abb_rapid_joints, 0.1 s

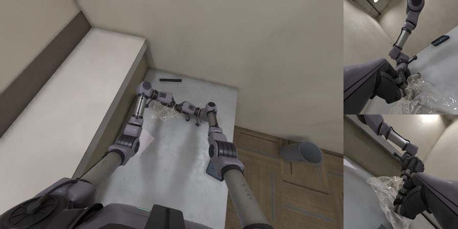R joints 40 -5 27 84 -73 -111, 555 44 33, 12 70 -71, 13 69 71, 14, tips 15 31 125, 22 60 126, 5 61 126, -12 43 56, -28 40 51. L joints 29 1 72 62 -92 -80, 545 80 94, 2 -42 -91, -5 91 -42, 0, tips 15 -36 124, 21 -49 125, 5 -46 125, -12 -43 56, -28 -40 51. Torso joints 483. Base. Camera 215 12 810, 35 8 -93, 21 -98 0
T_ROB_R: MoveAbsJ [40.2,-5.4,26.7,84.1,-72.7,-111.2], vmax, fine, tool0;
T_ROB_R: g_MoveTo 14.0;
T_ROB_R: Set_thumb [14.8,31.4,124.9];
T_ROB_R: Set_index [21.6,59.8,125.8];
T_ROB_R: Set_middle [5.0,61.2,125.9];
T_ROB_R: Set_ring [-11.8,42.8,56.0];
T_ROB_R: Set_little [-27.7,39.9,50.7];
T_ROB_L: MoveAbsJ [28.5,0.5,71.7,62.1,-92.2,-79.8], vmax, fine, tool0;
T_ROB_L: g_MoveTo 0.0;
T_ROB_L: Set_thumb [15.0,-35.5,124.4];
T_ROB_L: Set_index [20.5,-48.8,125.1];
T_ROB_L: Set_middle [5.0,-46.1,125.3];
T_ROB_L: Set_ring [-11.8,-43.2,55.8];
T_ROB_L: Set_little [-27.7,-40.0,50.5];
Set_torso [482.7];
Set_base [0.0,0.0,0.0];

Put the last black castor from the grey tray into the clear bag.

T_ROB_R: MoveAbsJ [41.9,-5.3,22.9,84.8,-72.5,-113.3], vmax, fine, tool0;
T_ROB_R: g_MoveTo 0.4;
T_ROB_R: Set_thumb [16.8,51.3,118.7];
T_ROB_R: Set_index [20.6,50.1,122.8];
T_ROB_R: Set_middle [5.0,51.1,121.7];
T_ROB_R: Set_ring [-11.7,42.9,56.0];
T_ROB_R: Set_little [-27.5,40.0,50.6];
T_ROB_L: Set_thumb [16.9,-53.8,117.6];
T_ROB_L: Set_index [19.6,-39.3,121.3];
T_ROB_L: Set_middle [5.0,-39.1,121.3];
T_ROB_L: Set_ring [-11.7,-43.3,55.8];
T_ROB_L: Set_little [-27.3,-39.2,51.3];
Set_base [-0.1,-0.2,0.0];
